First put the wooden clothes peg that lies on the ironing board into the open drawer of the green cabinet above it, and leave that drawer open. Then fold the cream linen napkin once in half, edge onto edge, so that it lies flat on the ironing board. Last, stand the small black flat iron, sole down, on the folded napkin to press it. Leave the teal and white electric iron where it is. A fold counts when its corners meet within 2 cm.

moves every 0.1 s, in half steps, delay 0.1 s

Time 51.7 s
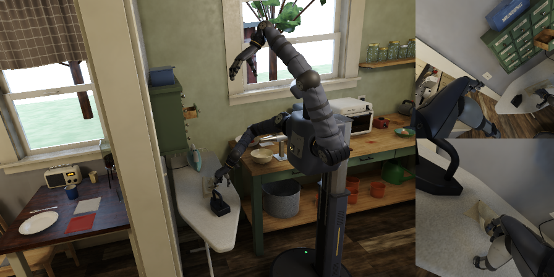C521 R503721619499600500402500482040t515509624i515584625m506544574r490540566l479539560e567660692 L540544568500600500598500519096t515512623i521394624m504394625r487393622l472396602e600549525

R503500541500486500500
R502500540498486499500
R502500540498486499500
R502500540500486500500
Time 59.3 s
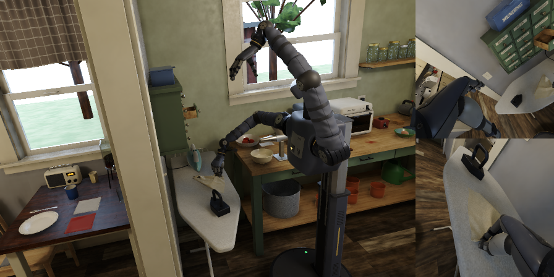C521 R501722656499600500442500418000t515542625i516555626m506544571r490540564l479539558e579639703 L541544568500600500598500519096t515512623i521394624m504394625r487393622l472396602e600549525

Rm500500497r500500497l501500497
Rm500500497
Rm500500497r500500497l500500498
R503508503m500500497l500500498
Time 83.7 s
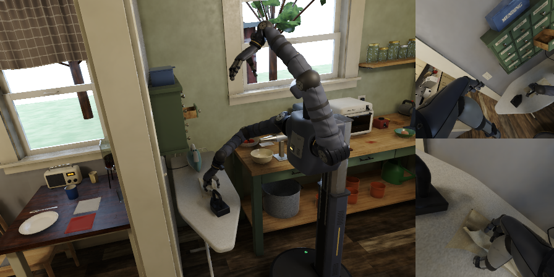C521 R488720613514599502402514488040t515509624i515584625m507543574r490540566l479539560e552658680 L540544569500600500598500519096t515512623i521394624m504394625r487393622l472396602e600549525

R536500499500504500500
R536498499500506500500
R535500496500506500500
R535500491500508500500
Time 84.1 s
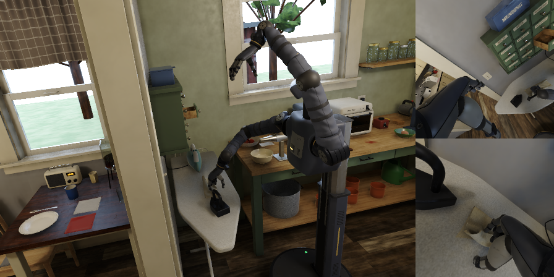C521 R495720612513599501401514492040t515509624i515584625m507543574r490540566l479539560e554658683 L540544569500600500598500519096t515512623i521394624m504394625r487393622l472396602e600549525

R533500486501510498500
R531500481501514498500
R526500477500516500500
R525500474500516500500
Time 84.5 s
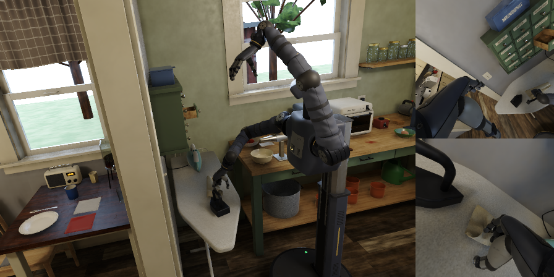C521 R502720609514599500401514501040t515509624i515584625m507543574r490540566l479539560e555659683 L540544569500600500598500519096t515512623i521394624m504394625r487393622l472396602e600549525

R522500475500514500500
R523500473500512500500
R521500472501512498500
R518500469501508498500
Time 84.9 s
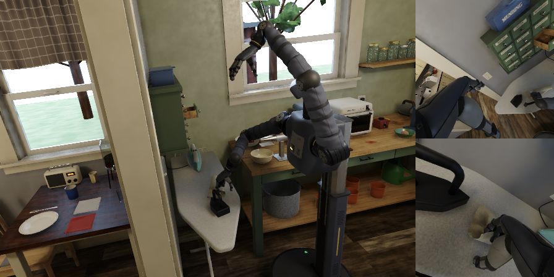C521 R507720603514599498402514511040t515509624i515584625m507543574r490540566l479539560e553663679 L540544569500600500598500519096t515512623i521394624m504394625r487393622l472396602e600549525

R517500468500506500500
R517500468500506500500
R517498466500508500500
R517490466500506500500e482508468
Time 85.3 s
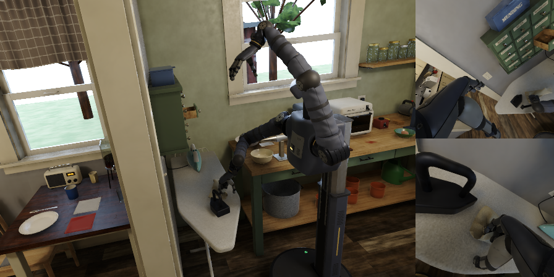C521 R511720597514599497402514516040t515509624i515584625m507543574r490540566l479539560e551667673 L540544569500600500598500519096t515512623i521394624m504394625r487393622l472396602e600549525

R513464477500504500500
R505440489
R502442495
R501460498
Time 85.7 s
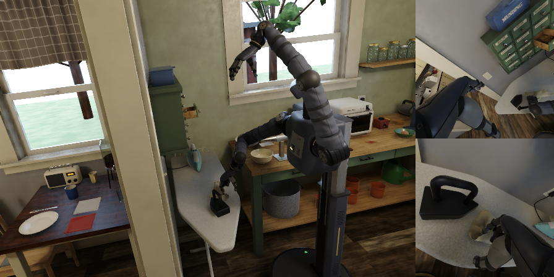C521 R513711592513599497403514519040t515509624i515584625m507543574r490540566l479539560e547667669 L540544568500600500598500519096t515512623i521394624m504394625r487393622l472396602e600549525

R500480500
R500494500
hold
hold
R495498515502498501500t500504500i500495500
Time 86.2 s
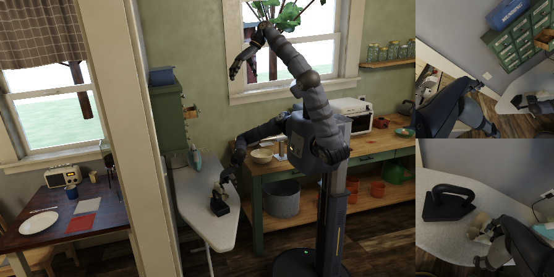C521 R513708592514599497403514519040t515509624i515584625m507543574r490540566l479539560e546666668 L540544569500600500598500519096t515512623i521394624m504394625r487393622l472396602e600549525

R487496534501494503500t500511500i500488500
R479496556500490504500t500511500i500488500
R473496574499486506500t500510500i500490500
R470494585499484506500t500502500e548450579
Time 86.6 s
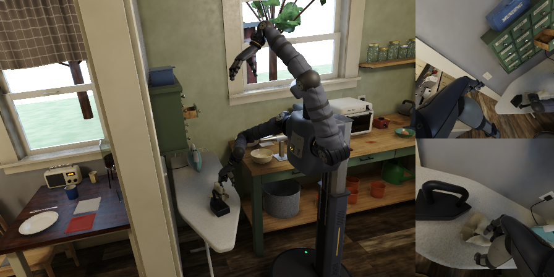C521 R510707599512599498402512515026t515518625i515574625m507543574r490540566l479539560e549663675 L540544568500600500598500519096t515512623i521394624m504394625r487393622l472396602e600549525

R468492591499484506500t500502500e553442577
R467490593499484506500t500499500i499500500
R468492591499482506500t500505499i500495499m500500499r500500499l500500499
R468492591501482507500t500503500i500499500m499500500r500501500l500499500
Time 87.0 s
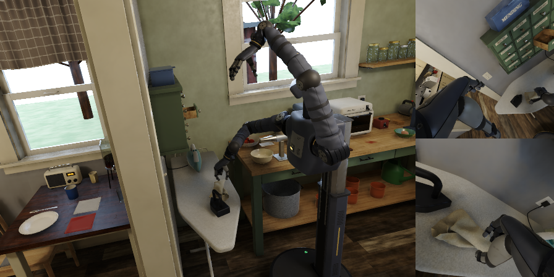C521 R503706618508600499400508503020t515521625i515570625m507543574r490540566l479539560e560651691 L540544569500600500598500519096t515512623i521394624m504394625r487393622l472396602e600549524

R469492589500484509500t500504500i500497500
R469492583499486508500t500501500i500502500r500500501l500500501
R473494574499486506500i500501500
R481496553500490504500t500499500
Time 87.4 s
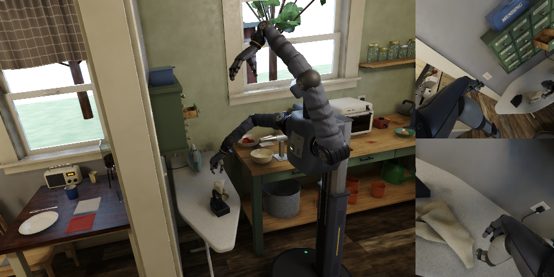C521 R496704637502600500400502490016t515525624i515568625m506543574r490541566l479539560e572641700 L540544569500600500598500519096t515512623i521394624m504394625r487393622l472396602e600549524

R488498532499494502500
R493498515
hold
hold
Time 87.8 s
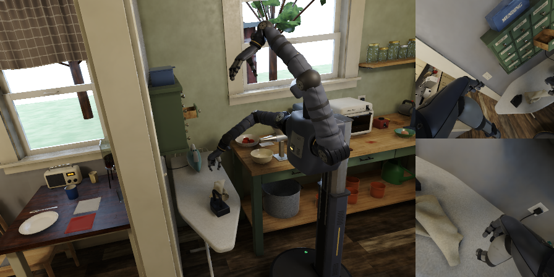C521 R493703645500600500401500485017t515524624i515569625m506543574r490540566l479539560e576637702 L540544569500600500598500519096t515512623i521394624m504394625r487393622l472396602e600549524

hold
R506502481
R511504461502502501500
R518504440502506501500
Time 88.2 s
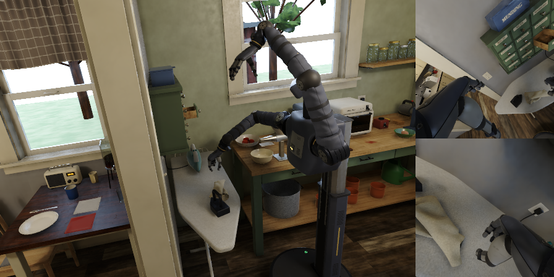C521 R494704643500600500401500485017t515524624i515569625m506543574r490540566l479539560e575638702 L540544569500600500598500519096t515512623i521394624m504394625r487393622l472396602e600549524

R525506421500506500500
R528506409500506500500
R528506405500508500500e449546462
R528508405500508500500
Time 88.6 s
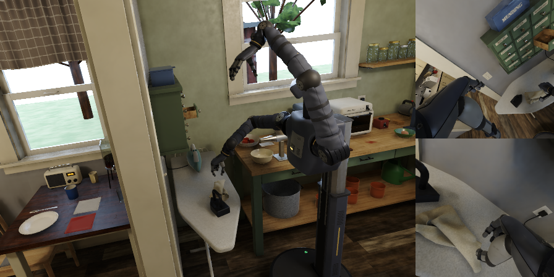C521 R499705626500600500401500490017t515524624i515569625m506543574r490540566l479539560e568646697 L540544569500600500598500519096t515512623i521394624m504394625r487393622l472396602e600549524

R528508405500508500500
R530508404500508500500
R530508404500508500500
R524514412
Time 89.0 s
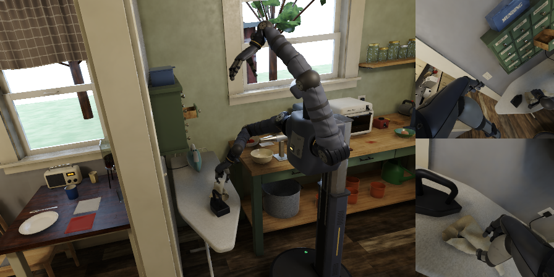C521 R505707605500600500400500496017t515524624i515569625m506543574r490540566l479539560e557657686 L540544569500600500598500520096t515512623i521394624m504394625r487393622l472396602e600549525

R519520425501504498500e462538433
R510520448
R506514468
R504508486
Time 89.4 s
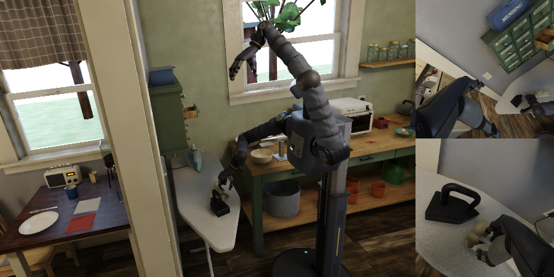C521 R508710591500600500400500499017t515524624i515569625m506543574r490540566l479539560e549666672 L540544568500600500598500519096t515512623i521394624m504394625r487393622l472396602e600549525

R502502495
hold
hold
R501512498500504500500
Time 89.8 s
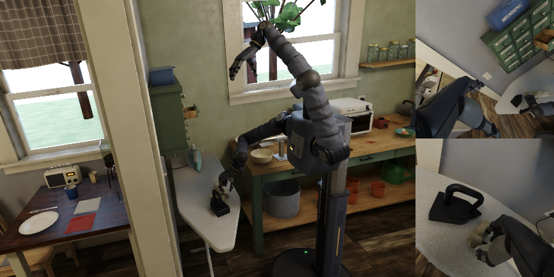C521 R509711590501600500400501499017t515524624i515569625m506543574r490540566l479539560e548667670 L540544569500600500598500519096t515512623i521394624m504394625r487393622l472396602e600549525

R501526498500510500500
R502534496500514500500
R502534496500514500500
R501530498501510503500
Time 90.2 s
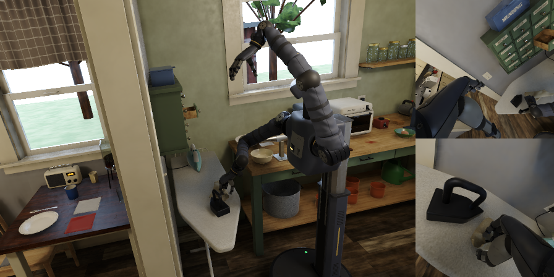C521 R509716589501600500400501506017t515524624i515569625m506543574r490540566l479539560e549670668 L540544569500600500598500519096t515512623i521394624m504394625r487393622l472396602e600549525

R501526498501506503500
R503520499500504500500
R500516500
R500510500
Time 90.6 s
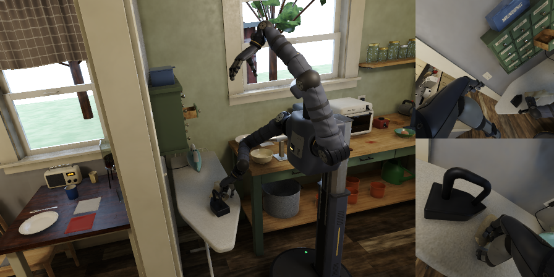C521 R509722589500600500401500511017t515524624i515569625m506543574r490540566l479539560e550673666 L540544568500600500598500519096t515512623i521394624m504394625r487393622l472396602e600549525

hold
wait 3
Rt500505500i500497500
hold
Ri500496500
